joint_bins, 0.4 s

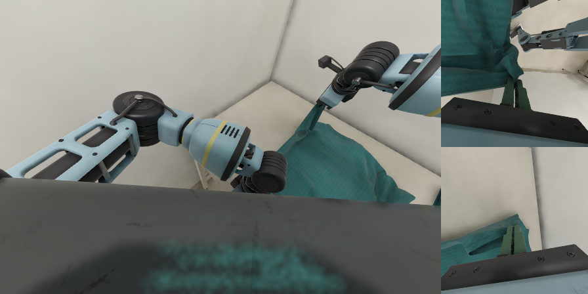R joints 118 54 -105 100 -115 68 0, 597 -336 1007, 49 -13 -86, 67 -57 47, 2. L joints 95 -5 -104 104 89 -96 -24, 248 -27 872, -14 33 -93, -68 65 34, 5. Torso joints 467. Base. Camera 143 5 1371, 53 4 -85, 7 -100 0

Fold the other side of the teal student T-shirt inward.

128 134 126 132 130 137 128 0 126 124 128 126 128 128 130 16 128 128 128 128
